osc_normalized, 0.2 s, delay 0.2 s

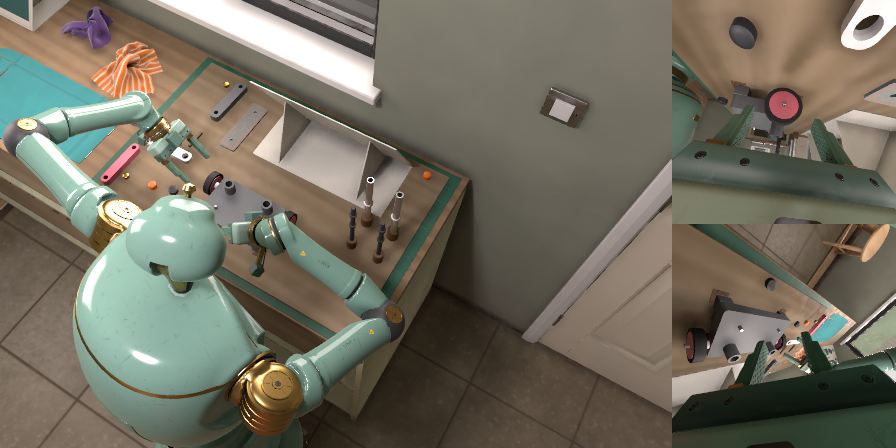R 303 153 979, -11 70 -71, -83 33 45, 48. L 366 426 892, 19 -68 -71, 97 26 1, 80. Base. Camera -4 -502 2248, 34 35 -88, 72 -69 0

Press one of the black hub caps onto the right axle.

[-0.086, 0.125, -0.190, 0.046, -0.303, 0.318, 0.13, 0.000, 0.000, 0.000, 0.000, 0.000, 0.000, -0.45, 0.000, 0.000, 0.000]
